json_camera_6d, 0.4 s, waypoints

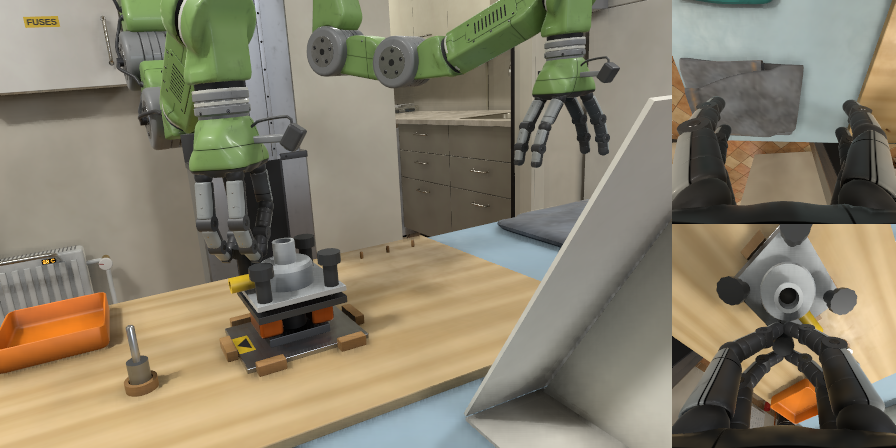R -108 28 579, 9 96 25, -25 26 -93, 0, tips 18 -7 147, 18 7 147, -18 7 147, -18 -8 147. L 376 -119 832, 9 96 25, -91 18 -38, 126, tips 18 74 147, 18 -74 147, -18 -74 147, -18 74 147. Base. Camera 280, -9 -96 -25
{"right": {"position": [-0.108, 0.028, 0.579], "rotation": [0.965, -0.023, -0.262, -0.246, 0.264, -0.933], "gripper": 0.000, "thumb": [0.018, -0.007, 0.147], "index": [0.018, 0.007, 0.147], "middle": [-0.018, 0.007, 0.147], "ring": [-0.018, -0.008, 0.147]}, "left": {"position": [0.376, -0.119, 0.832], "rotation": [0.408, 0.195, -0.892, -0.908, 0.182, -0.376], "gripper": 0.126, "thumb": [0.018, 0.074, 0.147], "index": [0.018, -0.074, 0.147], "middle": [-0.018, -0.074, 0.147], "ring": [-0.018, 0.074, 0.147]}, "base": [0.000, 0.000, 0.000]}

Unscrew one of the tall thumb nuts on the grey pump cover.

{"right": {"position": [-0.108, 0.027, 0.580], "rotation": [0.914, -0.179, 0.364, 0.396, 0.197, -0.897], "gripper": 0.000, "thumb": [0.018, 0.022, 0.129], "index": [0.018, -0.034, 0.117], "middle": [-0.018, -0.033, 0.118], "ring": [-0.018, 0.032, 0.119]}, "left": {"position": [0.376, -0.119, 0.832], "rotation": [0.409, 0.193, -0.892, -0.908, 0.182, -0.377], "gripper": 0.126, "thumb": [0.018, 0.074, 0.147], "index": [0.018, -0.074, 0.147], "middle": [-0.018, -0.074, 0.147], "ring": [-0.018, 0.074, 0.147]}, "base": [0.000, 0.000, 0.000]}
